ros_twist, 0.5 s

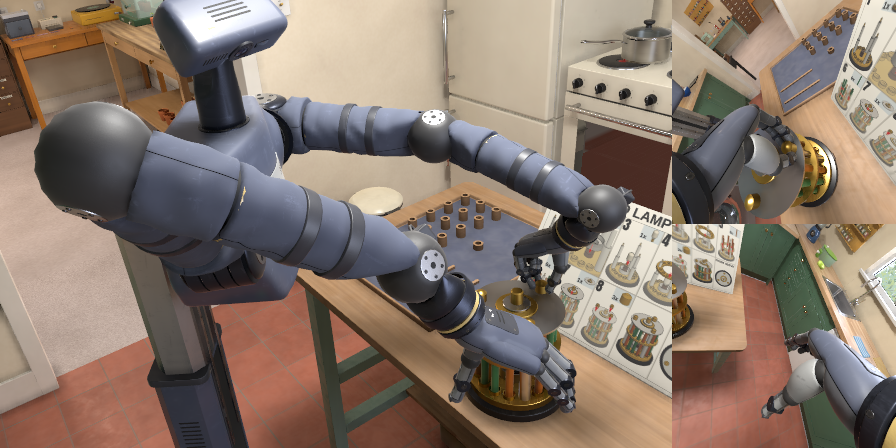R 414 -372 340, 0 0 -100, 100 0 0, 96, tips 15 -12 123, 21 106 124, 4 106 125, -13 107 122, -28 104 102. L 558 17 207, 0 0 -100, 65 -76 0, 14, tips 16 -30 124, 24 -58 125, 6 -58 126, -10 -40 59, -21 -40 54. Base. Camera 287 -917 892, -8 87 -49, 99 3 -11

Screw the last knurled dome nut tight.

right_twist: {linear: {x: 0.000, y: 0.000, z: 0.000}, angular: {x: 0.00, y: 0.00, z: 0.00}}
right_gripper: {position: 0.096}
right_thumb: {thumb_x: 0.000, thumb_y: 0.000, thumb_z: 0.000}
right_index: {index_x: 0.000, index_y: 0.000, index_z: 0.000}
right_middle: {middle_x: 0.000, middle_y: 0.000, middle_z: 0.000}
right_ring: {ring_x: 0.000, ring_y: 0.000, ring_z: 0.000}
right_little: {little_x: 0.000, little_y: 0.000, little_z: 0.000}
left_twist: {linear: {x: 0.000, y: 0.001, z: -0.003}, angular: {x: 0.00, y: 0.00, z: -0.65}}
left_gripper: {position: 0.000}
left_thumb: {thumb_x: -0.002, thumb_y: 0.000, thumb_z: 0.000}
left_index: {index_x: -0.001, index_y: 0.002, index_z: -0.001}
left_middle: {middle_x: 0.000, middle_y: 0.002, middle_z: -0.002}
left_ring: {ring_x: -0.001, ring_y: -0.003, ring_z: -0.004}
left_little: {little_x: -0.002, little_y: -0.003, little_z: -0.005}
cmd_vel: {linear: {x: 0.000, y: 0.000}, angular: {z: 0.000}}
